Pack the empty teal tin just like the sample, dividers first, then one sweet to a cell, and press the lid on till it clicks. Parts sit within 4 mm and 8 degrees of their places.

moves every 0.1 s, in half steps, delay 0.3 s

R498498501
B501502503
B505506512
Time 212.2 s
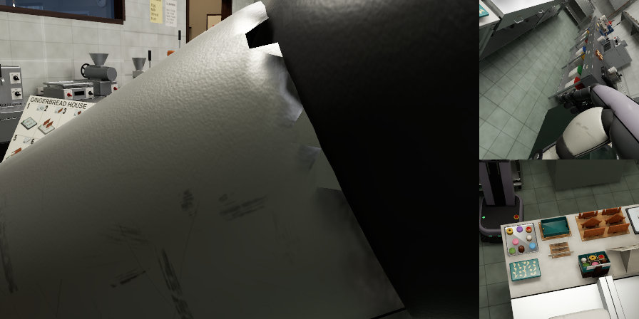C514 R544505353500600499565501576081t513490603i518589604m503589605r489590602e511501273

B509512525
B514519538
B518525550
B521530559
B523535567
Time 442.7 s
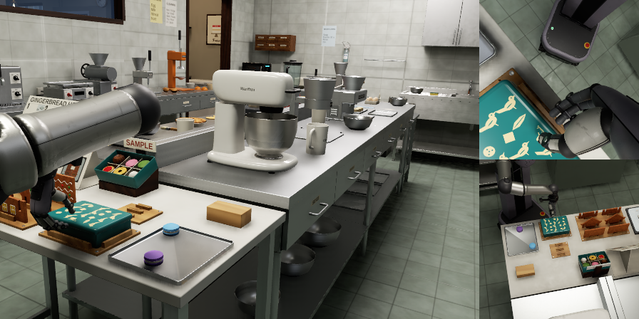C514 R404593472533570563464571440022t513522604i518557606m504556605r489558602e456523427

R533500562480500511500
R527506554483500509500
R523504542488500507500
R514502529
R509500519497498503500
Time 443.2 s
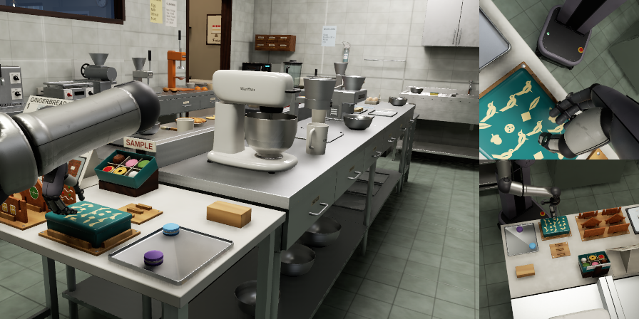C514 R408588480530577556461564433022t512522604i518557606m504556605r489558602e455523427

R505500512
R504500507
hold
hold
hold
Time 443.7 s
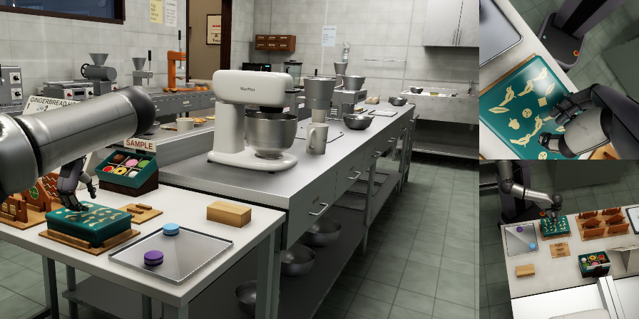C514 R411589486526582552459558429022t513522604i518557606m504556605r489558602e453525429

R499512498t500504500i500494500m500495500r500495500
R497528495t500505500r500494500
R497536497i500493500m500494500r500494500
R496536499t500504500i500493500m500494500r500494500
R496532499t500504500i500493500m500494500r500494500
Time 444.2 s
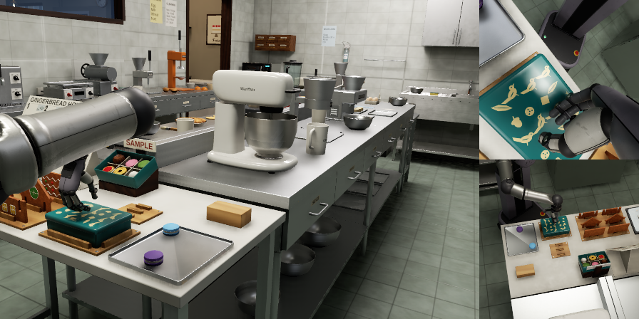C514 R412590487526582552459558429019t513523604i518554606m504554606r489555603e453525429

R500534500t500504500i500494500m500496501r500494500
R502538507t500504500i500497500m500498501r500494500
R505540510499502498500t500504500r500496500
R507536512t500505500m499503503
Rt500507500
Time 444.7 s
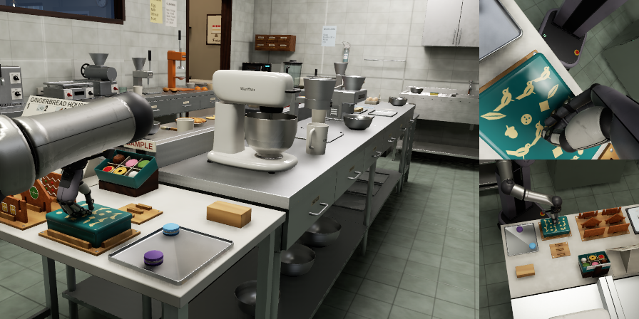C514 R411595485525582552459558429000t513529604i518540605m504540603r489545602e452528429

R508532515t500508499
Rt502515495i500500501m500504503
Rt503526489i499495497m500502501
Rt505536481i499489494m500499499
Rt506538480i499488493m500498499
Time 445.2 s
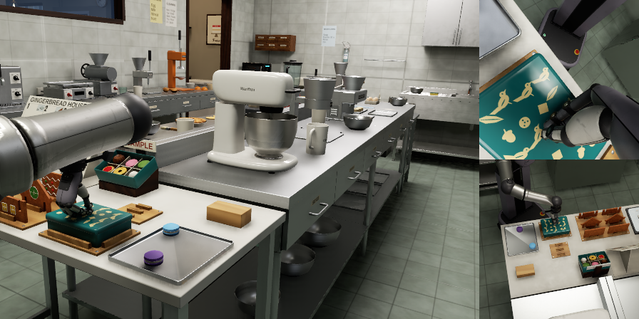C514 R411596485526581552459558430000t512529606i517536603m504535601r490540601e452528430

Rt506539478i499487492m500498499
R508532515t508542472i498482488m501495497r499500502
R508536515t507537477i498485490m501496498r499499502
R509538513t506532482i498487492m500497499
R509538513t505527487i498490495m500499500
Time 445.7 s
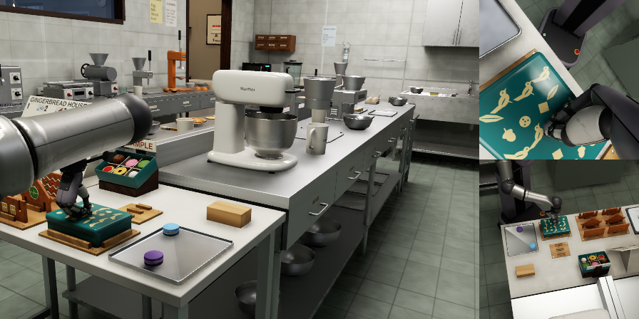C514 R411596485525581552459558430000t511534605i517535603m504534601r490539601e452528430

Rt504522491i499493497m500500501
Rt503517493i499496498m500502501
R511524514t503512496i500499500m500504502
R511500514t502511497i500501500e502504499
R511480514
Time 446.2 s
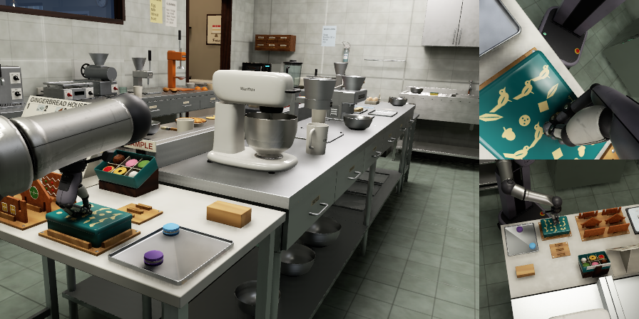C514 R410596485526581553459558430000t511533605i517534602m504533602r490536601e452529430

R512466510t501506499i500506502m499508503r500505500
R506460502t501509498i500501501m499505502
R500462494t501509497
R497472495i500497499m500502501
R499482498t501506498i500497499m500502501
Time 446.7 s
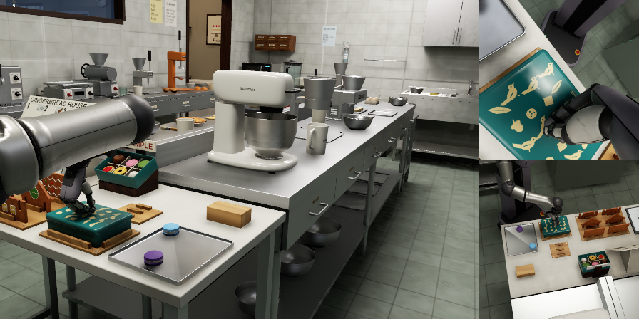C514 R412593488527582551459557429000t512534605i517541605m504537603r489539602e452528430

R498492499t501508497i500496498
R498496499t502510496i499495498m500501500
Rt502511496
Rt502514494i499493497m500499500
Rt502517493i499490496m500498500
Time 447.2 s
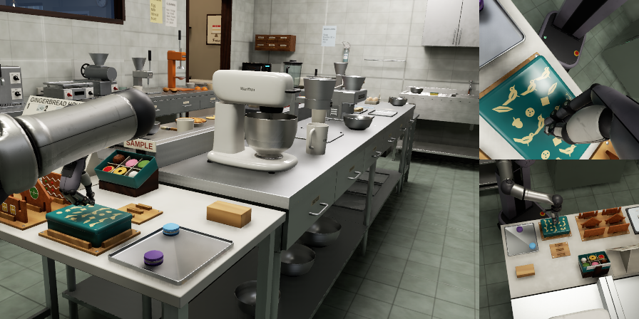C514 R412589487527582551459558429000t512536605i518541605m504539604r489542602e453526429

Rt503518493
Rt503517493
Rt502510496i498494497m501500500
Rt501504499i499497499m500501501
Rt502508497i499495498m500501500
Rt502515493i499490496m500498499
Rt502510496i499493497m500499500
R495480494t501506498i499496499m500502501r500503501
R489442486t501489502i501512502m499517504r499516503
R480408471t500469502i500530502m499532503r499532502
R468394446t501463500i501533500m499535501r499534499
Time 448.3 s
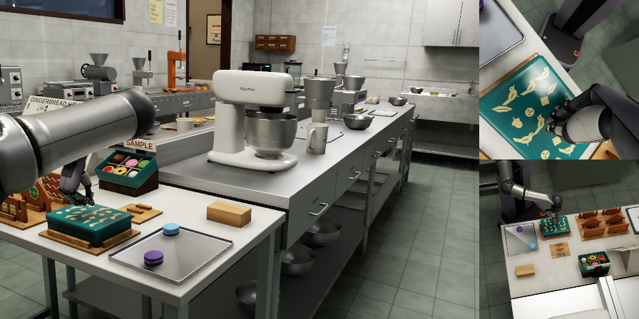C514 R412589487527582551459558429000t512538604i518542605m504539604r489542602e453526429

R461404434t500469499i499524499m501523499r501524498
R463430437i499515498m501515498r501512497
R471456450r501505499
R480474463
R485482474
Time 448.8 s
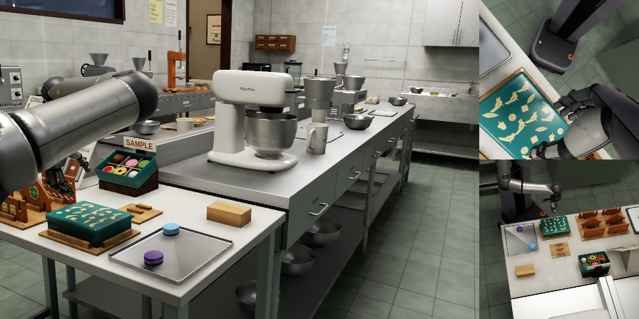C514 R407571479527581552459558429060t513502605i518575607m503575606r489578603e455518426

R489488482
R491492487
hold
hold
hold
